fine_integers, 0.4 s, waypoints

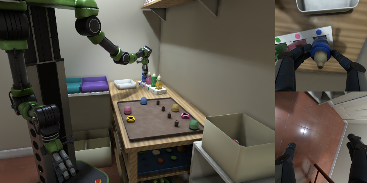R 471 -320 830, 66 -17 -73, 71 -18 68, 126, tips 0 -75 146, 12 74 147, -12 74 147. L 83 912 928, 0 0 -100, -70 71 0, 49, tips 0 34 145, 12 -31 147, -12 -33 147. Base. Camera 994 -642 1350, -51 80 -32, 84 54 0
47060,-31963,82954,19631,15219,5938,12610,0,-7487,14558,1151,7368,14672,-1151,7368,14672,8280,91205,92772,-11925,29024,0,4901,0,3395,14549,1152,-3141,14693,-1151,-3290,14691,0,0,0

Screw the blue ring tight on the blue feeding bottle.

47066,-31974,82949,19629,15219,5937,12610,0,-7483,14560,1152,7360,14675,-1151,7360,14675,8294,91244,92441,-11926,29027,1,3026,0,1267,13974,1151,-1735,14287,-1152,-1771,14284,3,-9,-4
